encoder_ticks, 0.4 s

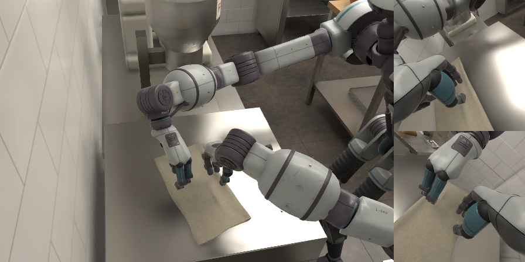R joints 97 -1 -54 49 -93 87 119, 823 190 1061, 0 0 -100, -26 97 0, 34, tips 21 31 153, 30 85 155, 6 85 154. L joints 92 55 -64 100 102 -71 -36, 700 209 1060, -1 1 -100, -25 97 1, 33, tips 22 -31 153, 30 -85 155, 6 -85 155. Torso joints 487. Camera 923 930 1917, -15 -73 -67, -98 19 1
3152,2036,1432,2604,988,3043,3402,34,21,31,153,30,85,155,6,85,154,3095,2675,1321,3184,3204,1238,1641,33,22,-31,153,30,-85,155,6,-85,155,487

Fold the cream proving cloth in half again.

3164,2028,1353,2592,1044,2985,3401,35,21,30,153,30,86,155,6,85,154,3088,2651,1299,3182,3179,1270,1652,34,22,-31,153,30,-85,155,6,-85,155,486
